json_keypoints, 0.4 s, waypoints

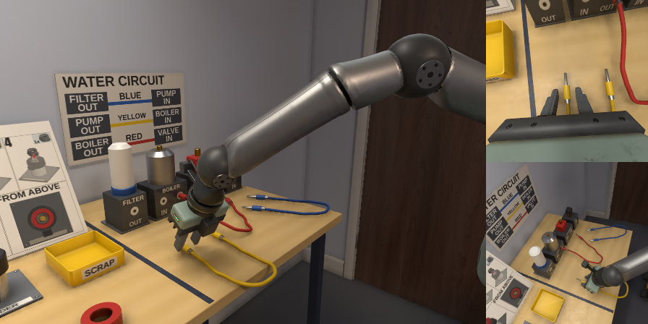R 631 459 28, 51 -5 -86, -10 -99 0, 32. Camera 105 876 386, 64 -73 -26, -75 -66 0
{"arm": {"points": [570.0, 465.1, 131.3, 633.6, 485.1, 28.1, 628.4, 432.9, 28.1]}}

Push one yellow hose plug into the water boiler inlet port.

{"arm": {"points": [569.2, 465.9, 119.6, 632.9, 485.9, 16.5, 627.7, 433.8, 16.5]}}
